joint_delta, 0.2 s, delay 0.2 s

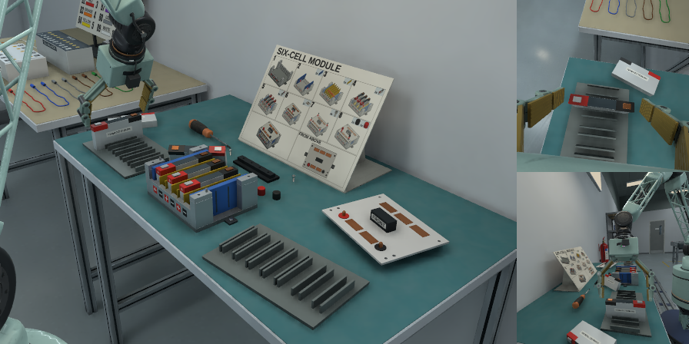R joints 46 34 102 46 31 -86, 722 -541 94, 50 2 -87, 4 -100 0, 166. Torso joints 10. Camera -680 3 668, 71 -53 -46, -60 -80 0

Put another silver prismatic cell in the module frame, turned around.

R500503503507495493464
